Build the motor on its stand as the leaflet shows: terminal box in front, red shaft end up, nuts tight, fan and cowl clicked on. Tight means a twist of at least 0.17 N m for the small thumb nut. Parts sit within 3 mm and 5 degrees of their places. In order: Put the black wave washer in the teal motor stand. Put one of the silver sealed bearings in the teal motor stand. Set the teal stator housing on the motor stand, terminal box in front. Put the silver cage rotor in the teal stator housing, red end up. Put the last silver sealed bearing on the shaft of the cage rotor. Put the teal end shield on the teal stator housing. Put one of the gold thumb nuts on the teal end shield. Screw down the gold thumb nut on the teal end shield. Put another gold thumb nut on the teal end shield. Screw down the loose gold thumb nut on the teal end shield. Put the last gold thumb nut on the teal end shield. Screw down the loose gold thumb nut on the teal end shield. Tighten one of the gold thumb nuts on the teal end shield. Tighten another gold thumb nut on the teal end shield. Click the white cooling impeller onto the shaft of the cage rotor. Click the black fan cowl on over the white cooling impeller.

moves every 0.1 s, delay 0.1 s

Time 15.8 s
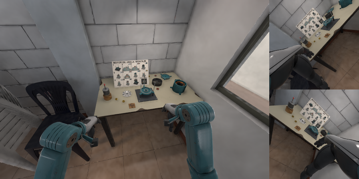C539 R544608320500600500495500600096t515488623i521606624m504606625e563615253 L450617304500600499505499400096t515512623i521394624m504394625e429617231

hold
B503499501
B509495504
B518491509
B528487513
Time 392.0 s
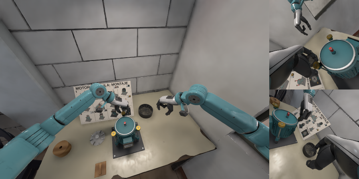C539 R542612336500600500431500573023t515520624i515573626m506543574e613579272 L481620337500600500403500477012t506471624i524432626m507455570e411586282

Lt507497499i494503499
Lt504491498i499509498
Lt502488498i501512498
Lt499491498
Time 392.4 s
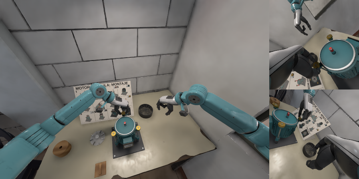C539 R542612336500600500431500573023t515520624i515573626m506543574e613579272 L481620337500600500403500477010t515469623i515434625m507455570e411586282

Lt498491498i502510498
Lt497491498i503510498
Lt496490498i504510498
Lt496489498i505511497
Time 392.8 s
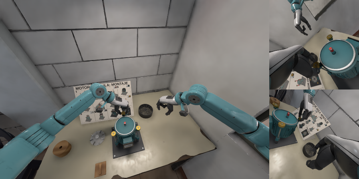C539 R542612336500600500431500573023t515520624i515573626m506543574e613579272 L481620337500600500403500477009t513469624i517434626m507455570e411585282

Lt496488498i505512497
Lt497488498i504512497
Lt499488498i502512497
Lt500488498i500512497
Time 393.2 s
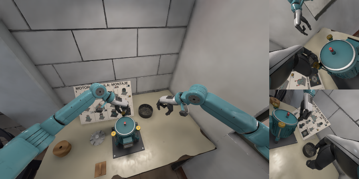C539 R542612336500600500431500573023t515520624i515573626m506543574e613579272 L481620337500600500403500476004t505465624i525437625m507455570e411586282

Lt497499500i503502500
Lt495502500i504499500
Lt496503500i504497500
Lt500505500i499495500
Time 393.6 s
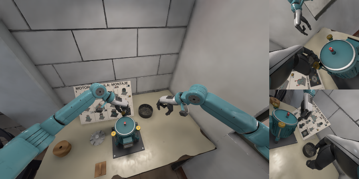C539 R542612336500600500431500573023t515520624i515573626m506543574e613579272 L481620337500600500403500476003t500465624i530438626m507455570e411586282

Lt508507500i493493500
Lt514508500i487493500
Lt514506500i487495500
Lt509500499i492501499
